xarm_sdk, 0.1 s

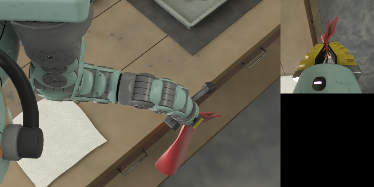R 511 123 129, 27 27 -92, 71 -71 0, 2. Camera 409 -477 1259, -3 51 -86, 100 4 -1
arm.set_servo_cartesian([510.9, 123.0, 129.2, 179.7, -22.6, 45.2])
arm.set_gripper_position(22)

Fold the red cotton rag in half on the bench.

arm.set_servo_cartesian([511.0, 122.7, 129.3, 179.8, -22.6, 45.2])
arm.set_gripper_position(28)
